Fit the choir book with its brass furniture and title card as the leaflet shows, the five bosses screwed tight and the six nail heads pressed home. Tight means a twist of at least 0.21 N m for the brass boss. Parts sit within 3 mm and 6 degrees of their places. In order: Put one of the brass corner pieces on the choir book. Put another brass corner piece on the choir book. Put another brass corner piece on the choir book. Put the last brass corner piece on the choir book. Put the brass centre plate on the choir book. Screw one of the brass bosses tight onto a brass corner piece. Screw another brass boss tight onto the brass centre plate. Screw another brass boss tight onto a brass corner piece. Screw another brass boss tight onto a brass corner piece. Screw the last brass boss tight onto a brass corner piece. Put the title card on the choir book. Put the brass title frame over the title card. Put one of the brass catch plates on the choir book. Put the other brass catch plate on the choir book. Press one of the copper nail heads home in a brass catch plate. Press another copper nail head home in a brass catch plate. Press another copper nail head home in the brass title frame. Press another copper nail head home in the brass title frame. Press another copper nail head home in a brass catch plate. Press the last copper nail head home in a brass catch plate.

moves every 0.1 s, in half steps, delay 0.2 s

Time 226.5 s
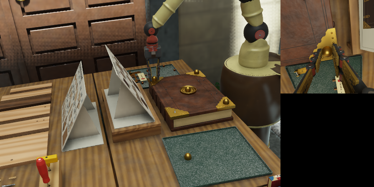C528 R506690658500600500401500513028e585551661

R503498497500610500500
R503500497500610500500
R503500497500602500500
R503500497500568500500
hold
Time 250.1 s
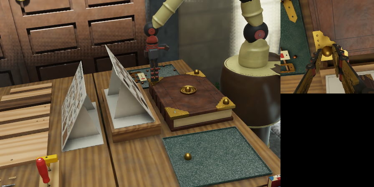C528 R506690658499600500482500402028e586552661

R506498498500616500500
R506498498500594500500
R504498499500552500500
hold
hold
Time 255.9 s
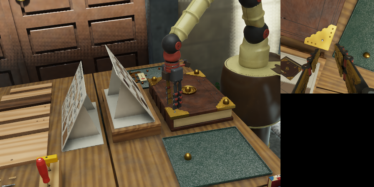C528 R526678555500600500561501420042e595556616

R515496423499460498500
R516498425498460501500
R516498425498460501500
R516496425498460501500
R517496422497460500500
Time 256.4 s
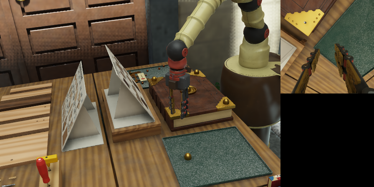C528 R530678533500600500586500450042e595563605

R517498422499460498500
R517502422500460500500
R517520429498458501500
R515536439497458500500
R510556456497460500500
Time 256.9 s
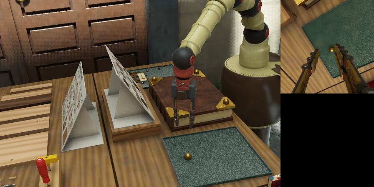C528 R534681513500600501599500484042e594573593

R504564471498462501500
R504568486498472501500
R505562493497484500500
R504552499
R501540502
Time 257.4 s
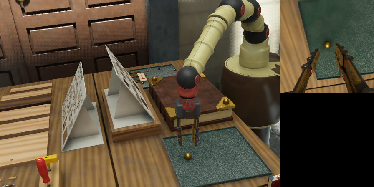C528 R535696506501600500600499508042e592584585

R500520503
hold
hold
hold
hold
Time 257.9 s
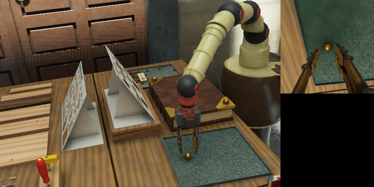C528 R535702506501600500600500508042e591587584

hold
hold
R502496506
R501496507
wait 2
R501496502
hold
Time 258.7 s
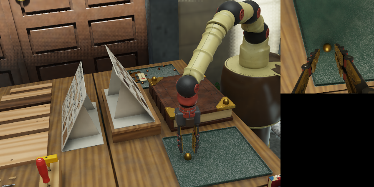C528 R535702507501600500600500508042e591587584

R501504502
R501520502
R501536502
R501542502
R501530502
R503512503
